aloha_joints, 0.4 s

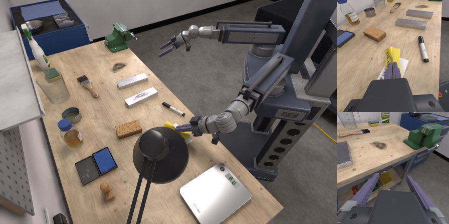R joints -8 2 26 0 -35 0, 667 -83 65, 81 11 -57, 14 -99 0, 80. L joints 60 18 21 49 -79 -81, 448 497 50, 74 -22 -64, -28 -96 0, 2. Torso joints 612. Camera 377 1038 762, 14 -66 -74, -98 -21 0
[1.039, 0.018, 0.021, 0.864, -1.384, -1.407, 0.02, -0.138, 0.002, 0.026, 0.003, -0.612, -0.008, 1.00, 0.612]

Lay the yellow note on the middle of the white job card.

[0.971, 0.022, 0.026, 0.666, -1.373, -1.322, 0.00, -0.138, 0.002, 0.026, 0.003, -0.612, -0.007, 1.00, 0.612]
